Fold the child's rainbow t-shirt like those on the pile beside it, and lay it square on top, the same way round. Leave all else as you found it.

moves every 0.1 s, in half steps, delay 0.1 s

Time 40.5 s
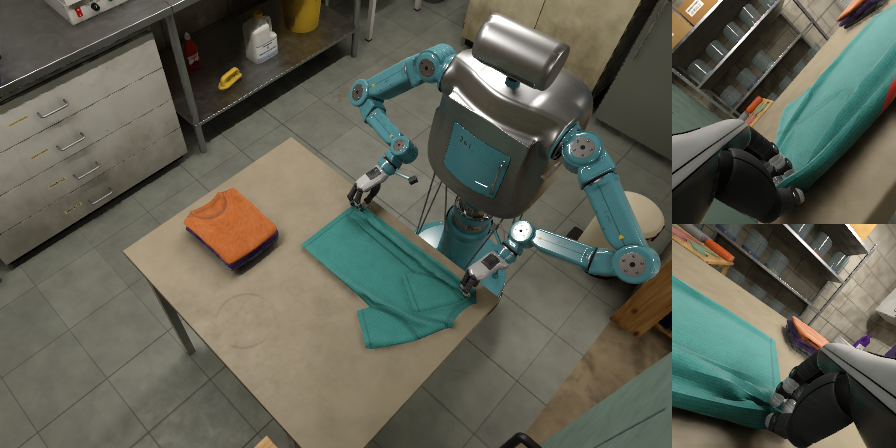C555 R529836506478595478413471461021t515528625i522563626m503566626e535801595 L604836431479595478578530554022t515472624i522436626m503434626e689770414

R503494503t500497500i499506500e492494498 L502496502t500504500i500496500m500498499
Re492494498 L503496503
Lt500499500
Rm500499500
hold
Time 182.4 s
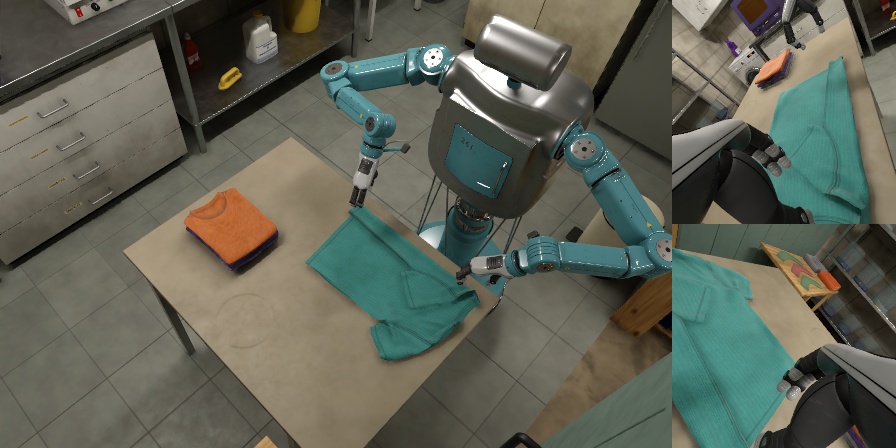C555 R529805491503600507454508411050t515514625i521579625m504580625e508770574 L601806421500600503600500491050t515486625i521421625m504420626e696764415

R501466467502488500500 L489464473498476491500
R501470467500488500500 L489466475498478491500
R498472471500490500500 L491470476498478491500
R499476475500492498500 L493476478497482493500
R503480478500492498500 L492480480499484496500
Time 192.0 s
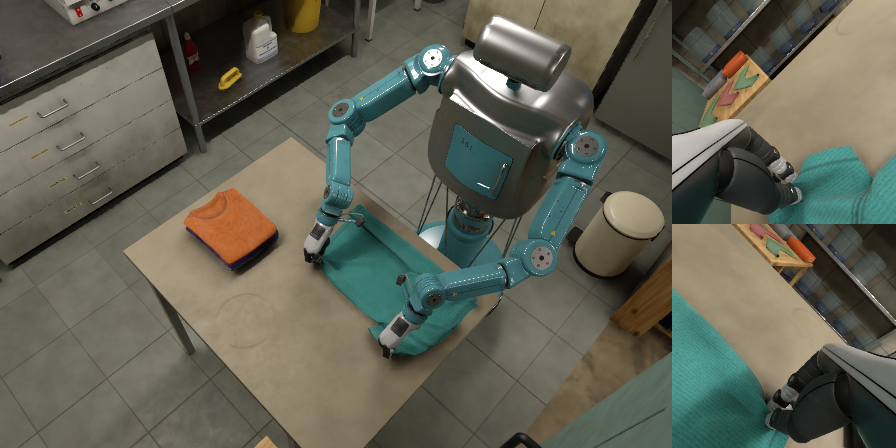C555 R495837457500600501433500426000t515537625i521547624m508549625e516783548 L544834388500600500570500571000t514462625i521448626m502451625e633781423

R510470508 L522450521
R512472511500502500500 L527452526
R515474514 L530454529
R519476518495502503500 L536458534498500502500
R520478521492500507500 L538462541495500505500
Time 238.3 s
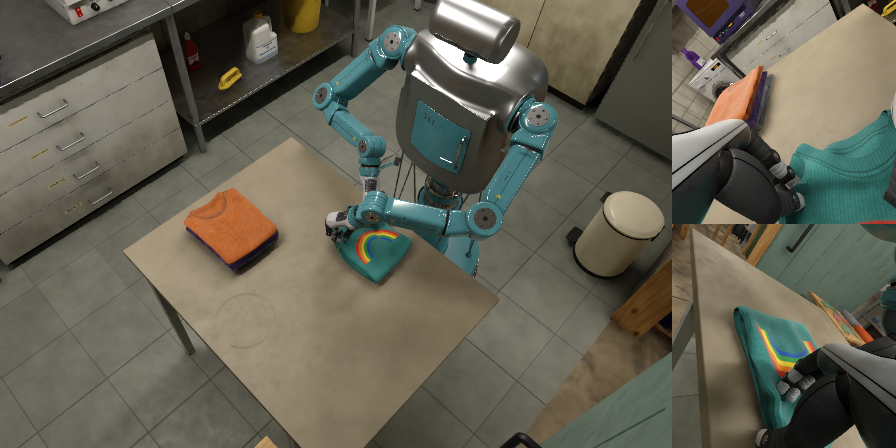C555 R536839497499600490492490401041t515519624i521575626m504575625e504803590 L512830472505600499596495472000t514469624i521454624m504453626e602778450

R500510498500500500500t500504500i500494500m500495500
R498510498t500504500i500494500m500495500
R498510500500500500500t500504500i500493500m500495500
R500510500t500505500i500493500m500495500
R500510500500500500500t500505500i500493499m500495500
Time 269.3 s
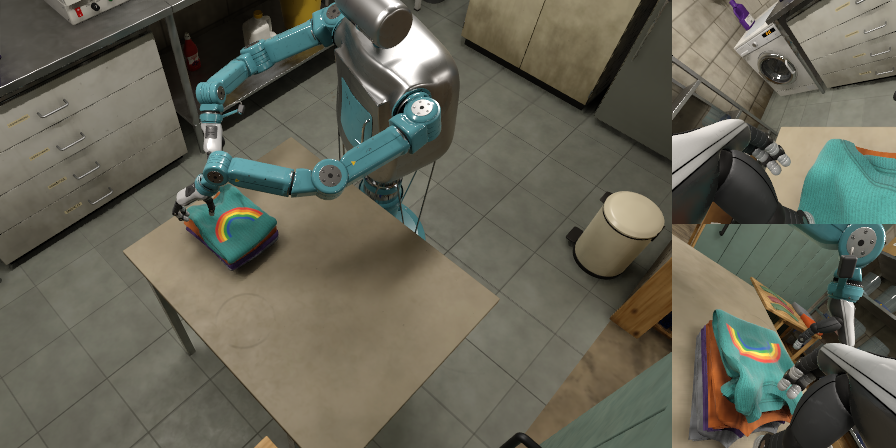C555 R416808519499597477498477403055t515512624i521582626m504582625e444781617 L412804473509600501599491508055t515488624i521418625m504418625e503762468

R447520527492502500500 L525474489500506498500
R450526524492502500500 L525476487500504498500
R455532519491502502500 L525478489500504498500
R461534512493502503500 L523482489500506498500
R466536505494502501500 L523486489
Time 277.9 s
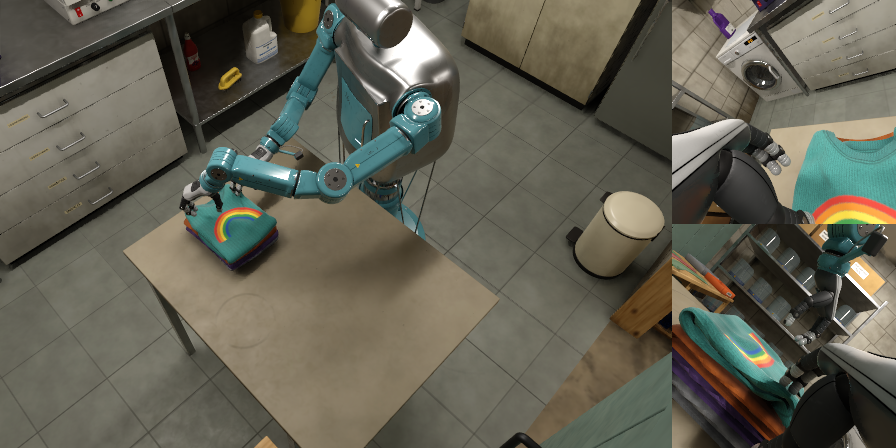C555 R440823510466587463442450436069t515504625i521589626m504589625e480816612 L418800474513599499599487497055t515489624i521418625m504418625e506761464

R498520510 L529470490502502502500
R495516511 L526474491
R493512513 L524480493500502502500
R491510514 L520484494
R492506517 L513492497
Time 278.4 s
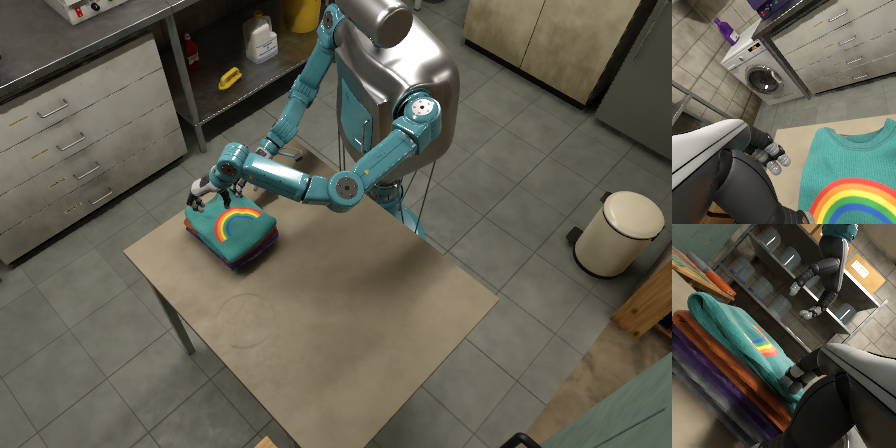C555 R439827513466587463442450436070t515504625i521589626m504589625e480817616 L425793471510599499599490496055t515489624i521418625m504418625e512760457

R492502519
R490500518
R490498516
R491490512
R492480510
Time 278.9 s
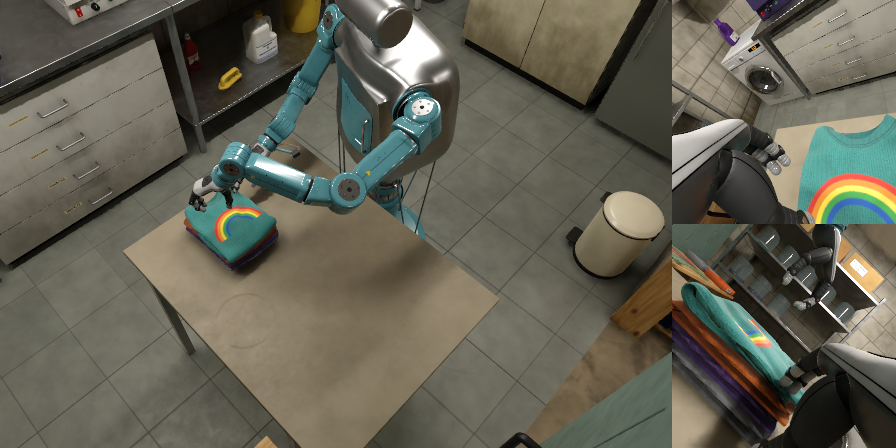C555 R436827517466587463442450436070t515504625i521589626m504589625e479816620 L425793471510599499599489496055t515489624i521418625m504418625e513760457

R494468507
R497462503
R499458504
R499460506e478490497
R499474506
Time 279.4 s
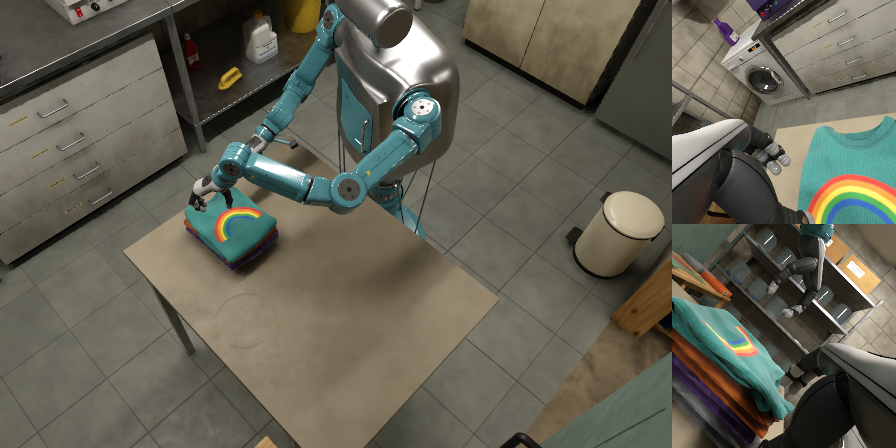C555 R436817519466587463442450436070t515504625i521589626m504589625e475814620 L425793471510599499599489496055t515489624i521418625m504418625e513760457

hold
hold
hold
R500492510502500498500 L517498506500496502500
R502484521505500495500 L535496510500494502500
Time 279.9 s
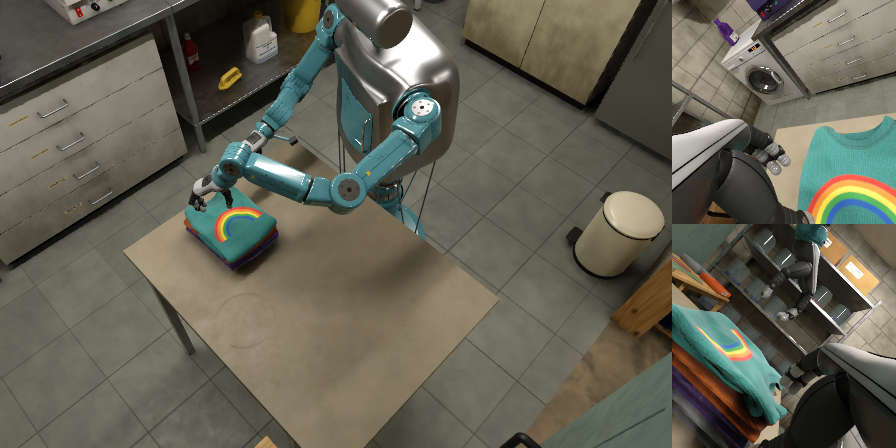C555 R436815520466587464442451436070t515504625i521589626m504589625e474813620 L426793472510599499599490497055t515489624i521418625m504418625e514761456

R503476531506502493500 L550492513502490502500
R503474535508502493500 L556490514501488504500
R502470537508502493500 L563492514499486504500e548504466
R504468540508502492500 L567492513499486504500
R503468544510502492500 L571490513501486504500
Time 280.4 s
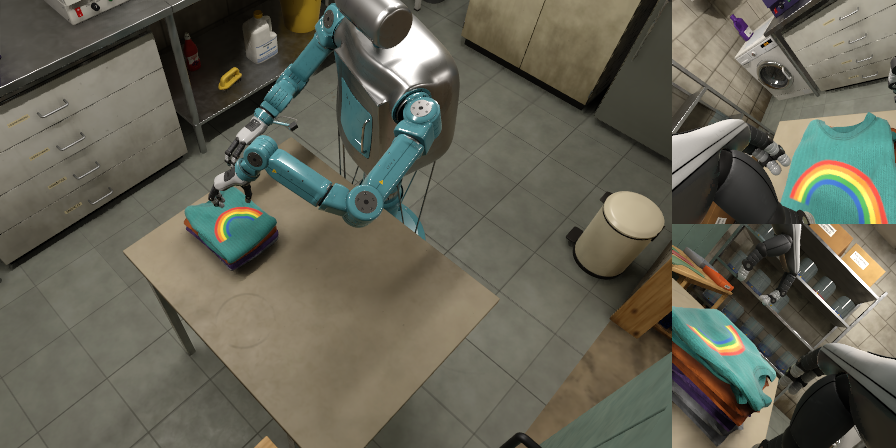C555 R437808529472591470438459434070t515504625i521589626m504589625e470811624 L441790475506600500600494508055t515489624i521418625m504418625e526763447

R503466544510502492500 L574490516502486502500
R503466544510502490500 L572490516500486502500
R503466544510502490500 L571492513500486502500
R501468541508502492500 L566494514502486502500
R502470537508502493500 L561494513501486504500
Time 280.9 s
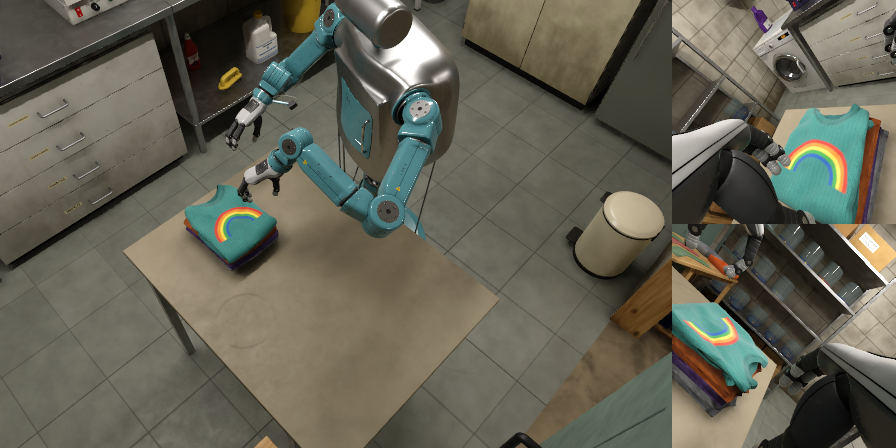C555 R438800541479595478434469432070t515505625i521589626m504589625e464806626 L460788479502600500598498521055t515489624i521418625m504418625e538764441

R501474533508502493500 L552494513500490502500
R503480525507500495500 L541494511500492500500
R501488515 L523496505
L508500502500498500500
hold
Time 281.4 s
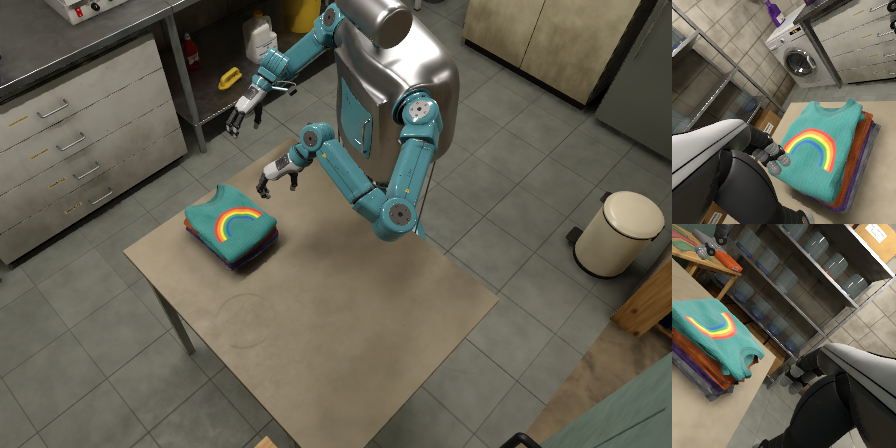C555 R438795547482597482433474431070t515505625i521589626m504589625e461804627 L469787481500600500596500527055t515489624i521418625m504418625e543764440

hold
L500500500
hold
hold
hold
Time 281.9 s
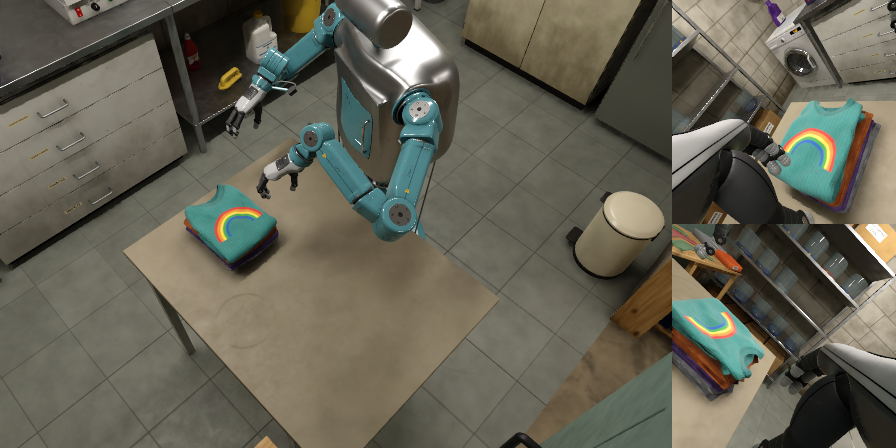C555 R438795547482597482433474431070t515505625i521589626m504589625e461804627 L469787481500600500596500527055t515489624i521418625m504418625e543764440

hold
hold
hold
hold
hold
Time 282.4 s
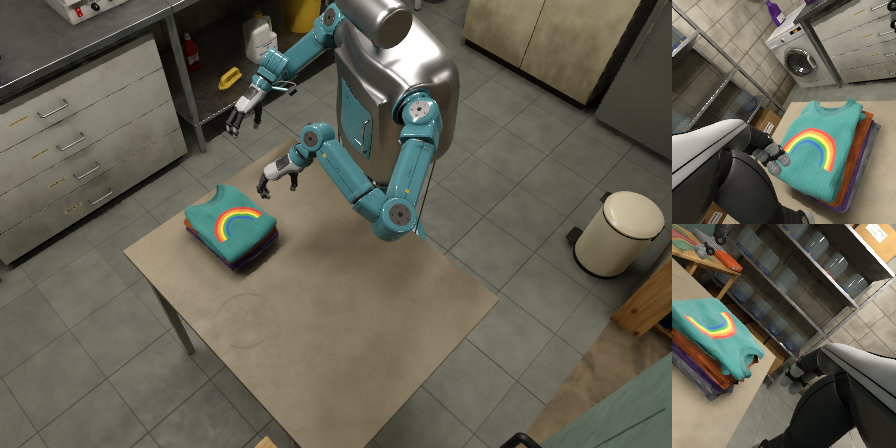C555 R438795547482597482433474431070t515505625i521589626m504589625e461804626 L469787481500600500596500527055t515489624i521418625m504418625e543764440

done
